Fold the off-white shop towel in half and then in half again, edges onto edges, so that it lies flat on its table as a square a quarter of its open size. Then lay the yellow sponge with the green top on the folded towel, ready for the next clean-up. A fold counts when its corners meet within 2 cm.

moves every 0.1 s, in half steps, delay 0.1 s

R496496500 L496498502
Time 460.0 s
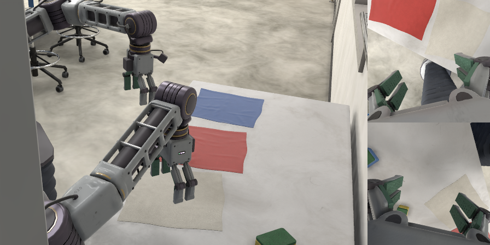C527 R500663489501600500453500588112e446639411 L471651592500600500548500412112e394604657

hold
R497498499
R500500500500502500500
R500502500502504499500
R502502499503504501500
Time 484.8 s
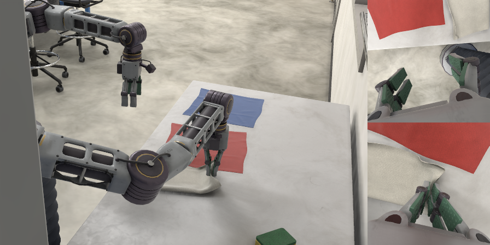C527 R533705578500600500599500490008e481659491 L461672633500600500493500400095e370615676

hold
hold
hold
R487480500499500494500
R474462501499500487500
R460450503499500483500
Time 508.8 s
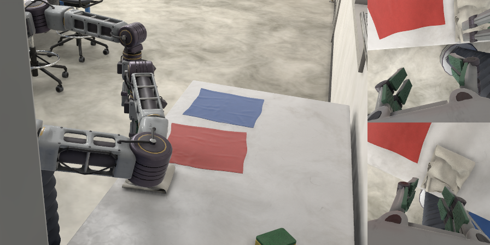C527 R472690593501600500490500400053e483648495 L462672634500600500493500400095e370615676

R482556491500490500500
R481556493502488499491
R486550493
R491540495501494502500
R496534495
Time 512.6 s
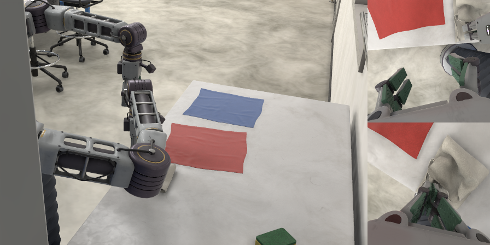C527 R472704592500600500505500400002e482654492 L462672634500600500493500400095e370615676

R532444478498434501500
R536450479498430501500
R540458481500428500500
R541464483500428500500
R543468484500426500500
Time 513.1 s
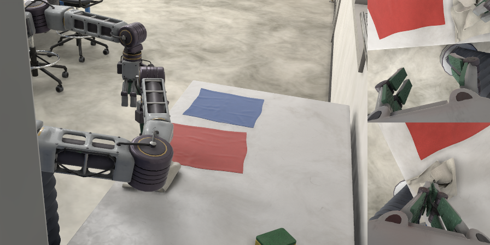C527 R482690587500600500566500425002e484646487 L462672634500600500493500400095e370615676

R542474485500428500500
R544476486500428500500
R542478487502426499500 L499498494
R543484489502426499500 L499500489500500500497
R543488489500428500500 L499502485
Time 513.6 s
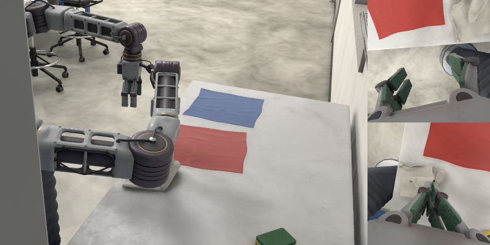C527 R494684583500600500598500481002e485642484 L462672633500600500493500400095e370615676

R546490490500428500500 L500504482500502500494
R543494493500428500500 L502506475
R542498496500426500500 L503510468500502500494
R541502498502426499500 L506512460500504500500
R541506498502426499500 L505516454500504500493
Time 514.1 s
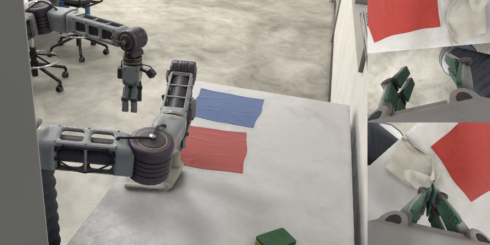C527 R506683582500600499589501545002e485639484 L463675627500600500492500400083e373615675

R541510498500428500500 L507518448
R542512500499428498500 L506524442500502500492
R540516501502430499500 L509530434
R537518503502434499500 L510538427499502498493e545508474
R531518501500444500500 L509542425
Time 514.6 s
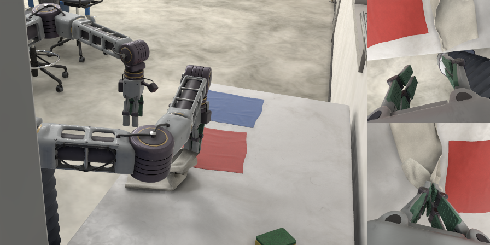C527 R517687582500600500544501590002e485639486 L465682612499600500490499401068e381617671

R527516501499456498500 L509542430502502499495
R518514500502466499500 L506536442
R512510501502474499500 L506526455499500498500
R504504500 L501512478
L498502492
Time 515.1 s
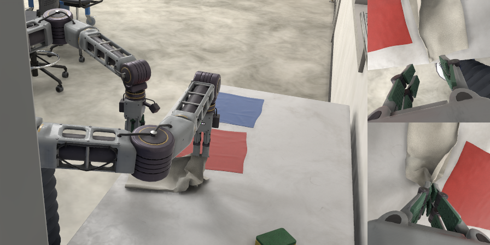C527 R524692582500600500512500599002e485640489 L468691597500600500489500401060e392620664

R496496502500498500500
hold
hold
L497498499
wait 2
R496496500
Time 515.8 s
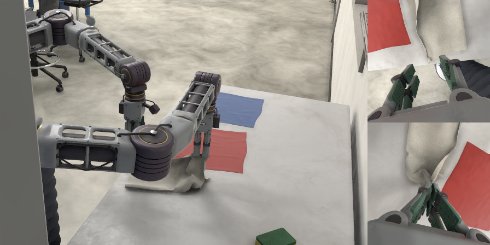C527 R524692583500600500511500599002e485640489 L468692597500600500489500401060e392620663

hold
hold
hold
L503518496500506500485
L508540494500512500471
L512554492501514502500
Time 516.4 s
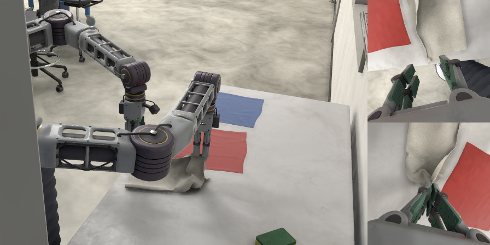C527 R523692583500600500511500599002e485640489 L468693596500600500488500401060e393621663

L512552492500514500476
L507544492500510500500
L502538495499506498500
L499532498
L498532501
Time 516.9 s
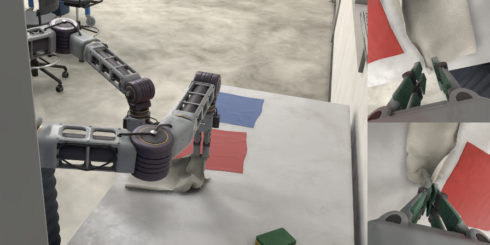C527 R523692583500600500511500599002e485640489 L471706595499600500478500403026e397627660

L496528502
L496524502502500499500e509506491
L498512501
hold
L497496499
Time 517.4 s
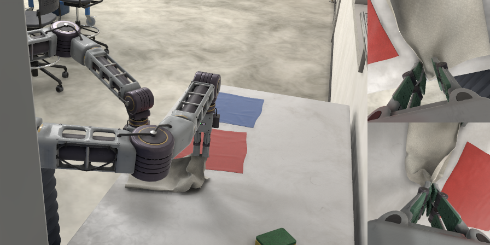C527 R523692583500600500511500599002e485640489 L471713595500600500477500403026e398629659

hold
hold
hold
L498498501
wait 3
L497498504
L498498505500500500494
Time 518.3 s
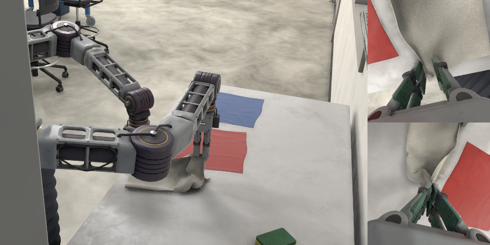C527 R523692583500600500511500599002e485640489 L471713595500600500477500403026e398629659

L498498505
L498496505500500500489
L498496505
L500496504500500500493
L500498504
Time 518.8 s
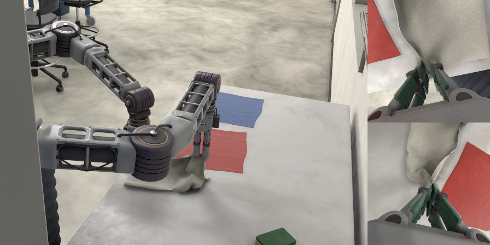C527 R523692583500600500511500599002e485640489 L471713596500600500477500403011e397629660

L498498505
L498498505
L498496505
hold
hold
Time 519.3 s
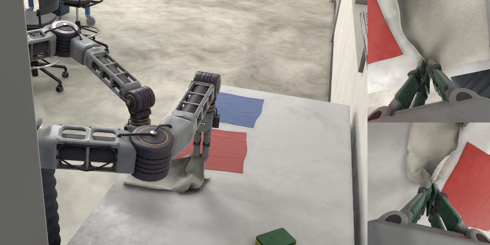C527 R523692583500600500511500599002e485640489 L471713598500600500477500403008e397630660

hold
L499484494500494500500
L499468487500486500500
L499460485499484498500
L498464486499484498500
L498476492
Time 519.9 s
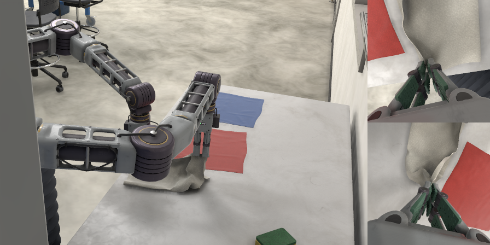C527 R523692583500600500511500599002e485640489 L472709596500600500485500401008e397628660

L498488496500496500500
hold
hold
R505490497 L497482495
R515484495 L498464486
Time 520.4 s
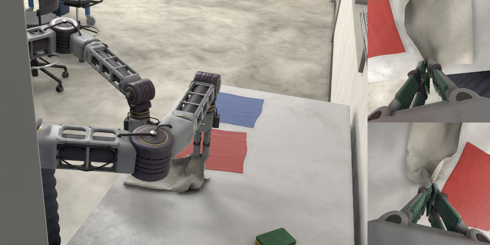C527 R523692583500600500511500599002e485640489 L472706594500600500489500401008e397626660

R523476492 L499446478
R528474489 L500440476
R531472490 L500438476
R529470491 L500438476
R524464491 L500436480501500502500
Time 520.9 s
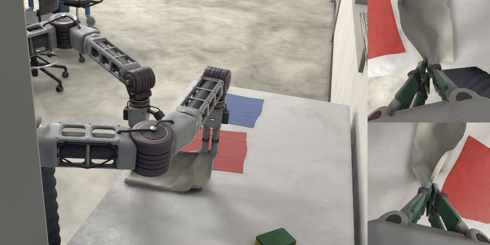C527 R531686580500600500511500599002e485638490 L472692589500600500489500401008e398621658

R523458492 L501432484
R521446492 L504426485
R519434493 L505418487e506464484
R515420495 L505414491
R511414495 L506412493
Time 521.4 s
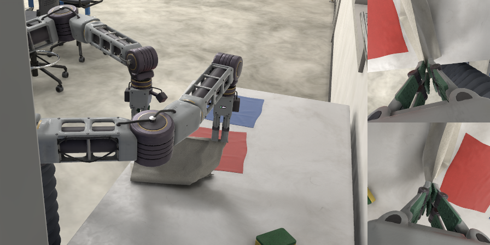C527 R537675578500600500511500599002e485632492 L473676585500600500489500401008e400614654

R507412497 L505414497
R504412500 L504412500
R502414504 L502412504
R501412506 L499412507
R500412509 L499414507e496468486
